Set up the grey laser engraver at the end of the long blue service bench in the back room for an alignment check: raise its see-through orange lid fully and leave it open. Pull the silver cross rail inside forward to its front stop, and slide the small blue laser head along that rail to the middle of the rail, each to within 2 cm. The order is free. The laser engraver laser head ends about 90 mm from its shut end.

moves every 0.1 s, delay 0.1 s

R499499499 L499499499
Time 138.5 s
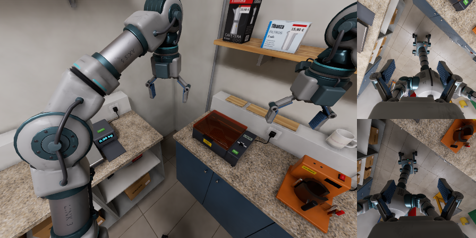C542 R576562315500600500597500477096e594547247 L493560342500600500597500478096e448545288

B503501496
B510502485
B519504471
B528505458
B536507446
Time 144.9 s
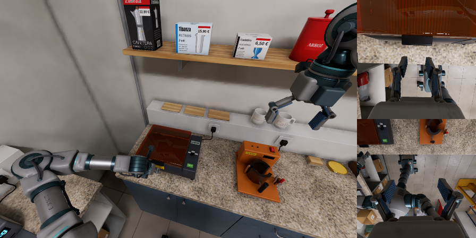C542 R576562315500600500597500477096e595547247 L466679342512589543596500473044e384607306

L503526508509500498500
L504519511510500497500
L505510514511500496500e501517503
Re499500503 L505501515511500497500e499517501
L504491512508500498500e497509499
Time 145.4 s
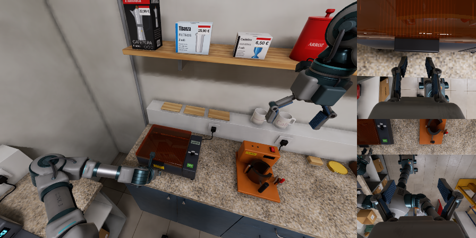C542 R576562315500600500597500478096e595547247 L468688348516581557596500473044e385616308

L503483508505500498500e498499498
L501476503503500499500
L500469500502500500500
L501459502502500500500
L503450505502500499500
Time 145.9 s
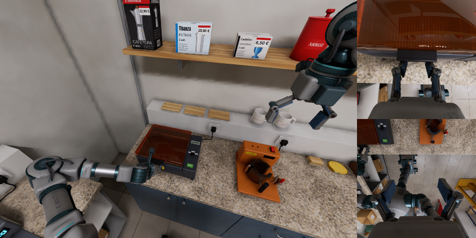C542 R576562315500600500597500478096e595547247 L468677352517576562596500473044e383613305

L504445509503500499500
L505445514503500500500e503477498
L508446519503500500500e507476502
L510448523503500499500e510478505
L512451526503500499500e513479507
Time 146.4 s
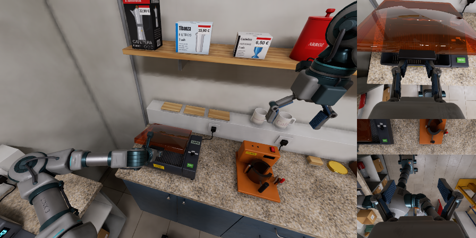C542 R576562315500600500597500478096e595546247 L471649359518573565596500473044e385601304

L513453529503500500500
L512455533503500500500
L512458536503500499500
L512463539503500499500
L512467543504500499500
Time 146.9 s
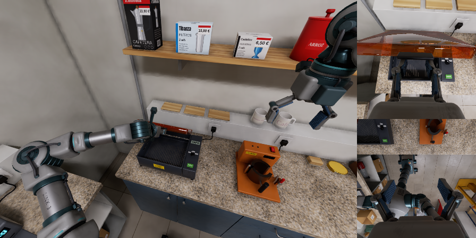C541 R576562315500600500597500478096e595547247 L477624380519570568596500473044e394592310

L512471545504500499500e526488515
L513474547504500500500
L513478548504500499500
L514483547504500499500
L514488548
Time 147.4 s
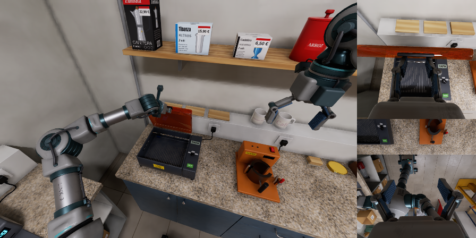C542 R576563315500600500597500478096e595547247 L484612406520567572596500473044e410589319

L514492548504500500500
L512496541504500499500
L509498532
L506499522503499500500
L503500514
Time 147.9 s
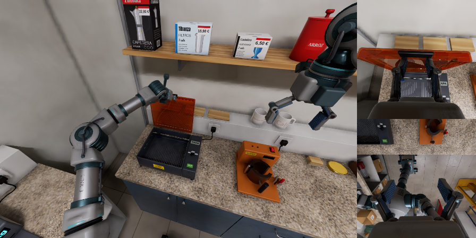C542 R576562314500600500597500478096e595547246 L489610425521564573596499473044e427591326

L501499507502500500500
hold
hold
hold
L496505493497500501500
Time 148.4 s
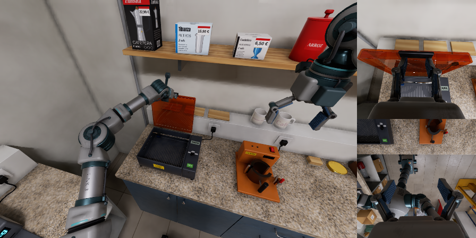C541 R576562314500600500597500478096e595547247 L490610429521563575596500473044e429592327

L491511483494500502500
L485522474491500502500
L480530470489500503500
L479537474486500504500e485507497
L481541482485500504500
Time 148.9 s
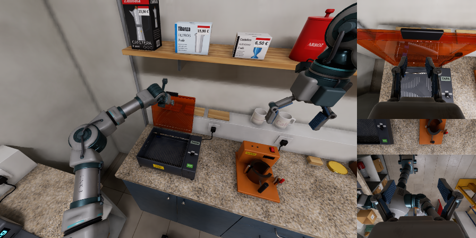C542 R576562314500600500597500478096e595547247 L483622418518574565596500473044e418593324

L482545489485500504500
L482548494486500504500
L482548496487500504500
L482548496488500503500
L482550496488500503500
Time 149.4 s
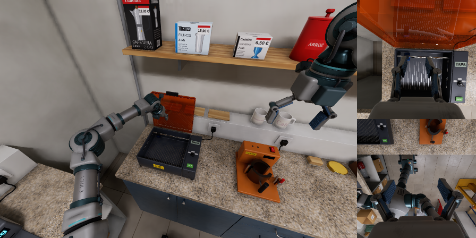C542 R576562314500600500597500478096e595547246 L473647414512589544596500473044e417603326

L481550496488500504500
L482547497488500504500
L485543498488500504500
L491541500492500502500
L496540502
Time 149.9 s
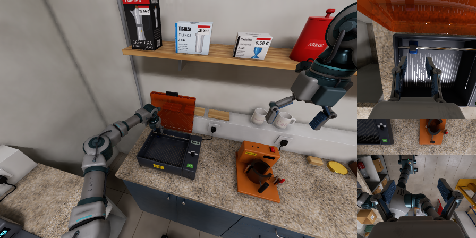C542 R576562314500600500597500478096e595547246 L464674413506597522596500473044e424615330

L498534503
L500527503501500501500
L501520503
L501514502
L502506500
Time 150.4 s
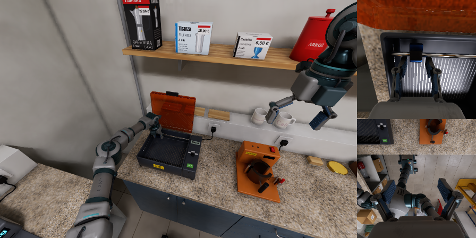C542 R576562314500600500597500478096e595547246 L463691416506598521596500473044e428624331

L501501498
hold
L499498498500500500476
hold
hold
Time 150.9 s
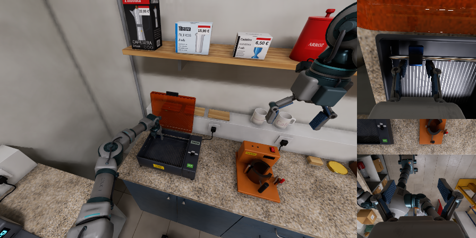C542 R576562314500600500597500478096e595547246 L463692416506597521596500473035e428624331

hold
hold
hold
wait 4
L500497497
hold
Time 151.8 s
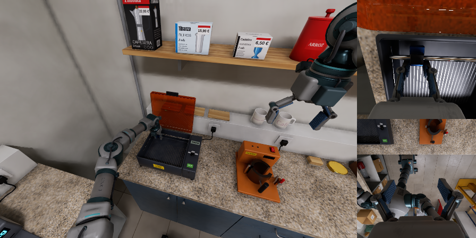C542 R576562314500600500597500478096e595547246 L463692416506598521596500473029e428624331

hold
hold
L503496490e496495499
L506496480e486492497
L508496470e479490494
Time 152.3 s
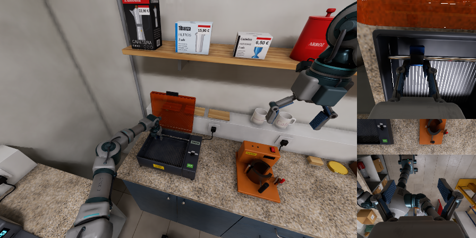C542 R576562314500600500597500477096e595547246 L464692412506597522596500473029e424621330

L510496462
L512496459
L512497459
L512497461
L512497462
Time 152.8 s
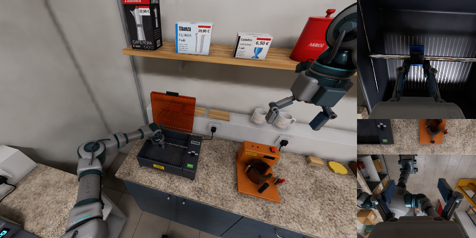C542 R576562314500600500597500478096e595547246 L470692392505597523596501474029e412617326

L511497464
L510497467
L508497474
L505497481
L504497485
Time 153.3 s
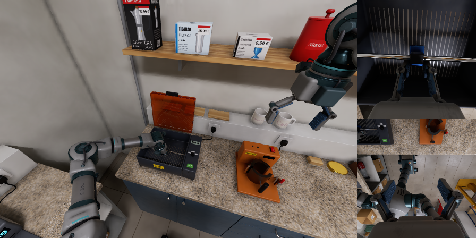C542 R576562314500600500597500478096e595547246 L474692377505597522597501474029e407615323

L503497487
Le500498500
L501497496
hold
hold
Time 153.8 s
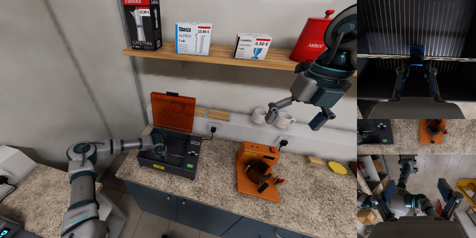C542 R576563314500600500597500478096e595547246 L475693374505597522596501474029e406615323

hold
hold
hold
L501496499
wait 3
L500496498500500499515
hold
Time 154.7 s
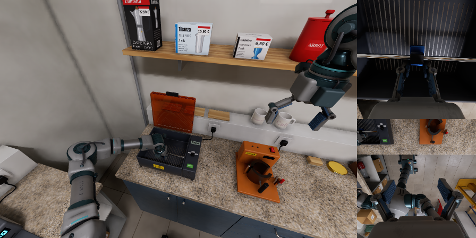C542 R576563314500600500597500478096e595547246 L475693374505598522596501474029e406615323

hold
hold
L500498498500501500515
L500489497
L500478495500500500537
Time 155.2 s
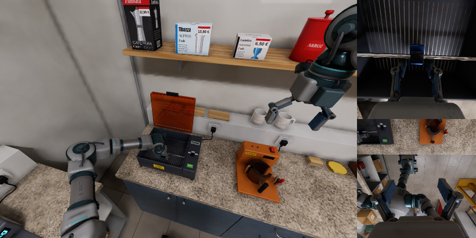C542 R576563314500600500597500478096e595547246 L475692374506598521596500473059e405614323

L498466492
L495457489500500500529
L490453487
L486453486e485481486
L483455486e485482485
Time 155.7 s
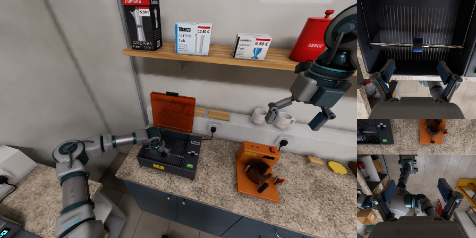C542 R576563314500600500597500478096e595547247 L472671369506597522596500473096e398605317

L482459487
L486468490
L490479493
L495489496
hold
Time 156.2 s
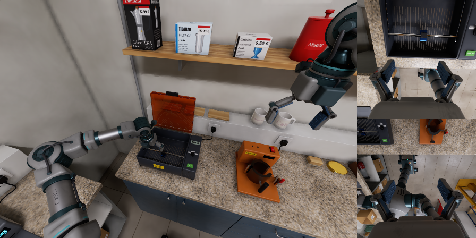C542 R576562315500600500597500478096e595547247 L464654364506597522596500473096e392601311

hold
hold
hold
hold
L501499498
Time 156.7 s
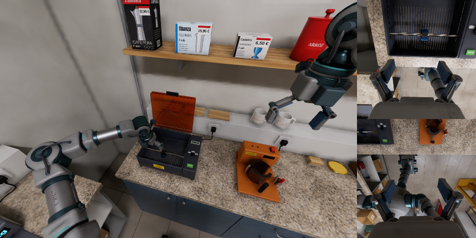C542 R576562315500600500597500478096e595547247 L464654364506597521596500473096e392601311

hold
hold
L501499499
hold
hold
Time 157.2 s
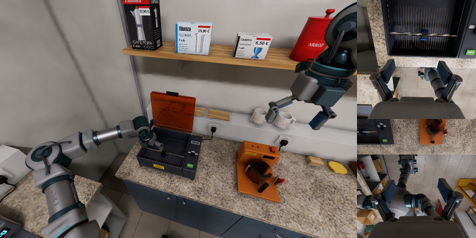C542 R576562315500600500597500478096e595547247 L464654364506597521596500473096e392601311

done
